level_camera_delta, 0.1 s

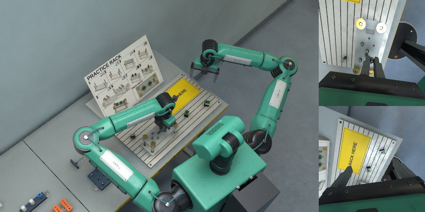R 284 1422 1173, -1 100 0, 97 1 -24, 110. L 80 1480 900, 0 100 -1, 72 -1 -69, 11. Base. Camera 1616, 4 82 57, 100 -4 0

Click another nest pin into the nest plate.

R500500500 L519517517501500500489 B500500500
